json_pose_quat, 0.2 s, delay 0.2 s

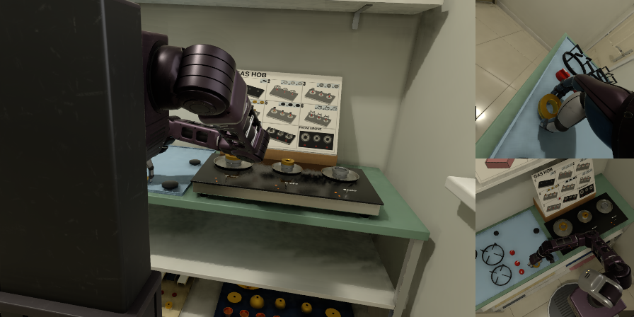R 400 124 22, -1 0 -100, 9 100 0, 47, tips 12 10 104, 20 69 105, 5 70 106, -8 34 55, -18 33 50. Base. Camera -439 -295 417, 94 13 -33, 15 -99 6
{"arm": {"position": [0.400, 0.124, 0.022], "rotation": [0.003, -0.045, -0.999, 0.000], "gripper": 0.047, "thumb": [0.012, 0.010, 0.104], "index": [0.020, 0.069, 0.105], "middle": [0.005, 0.070, 0.106], "ring": [-0.008, 0.034, 0.055], "little": [-0.018, 0.033, 0.050]}, "base": [0.000, 0.000, 0.000]}

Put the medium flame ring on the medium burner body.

{"arm": {"position": [0.400, 0.123, 0.023], "gripper": 0.029, "thumb": [0.013, 0.026, 0.102], "index": [0.019, 0.060, 0.104], "middle": [0.005, 0.061, 0.104], "ring": [-0.008, 0.034, 0.052], "little": [-0.018, 0.033, 0.048]}}
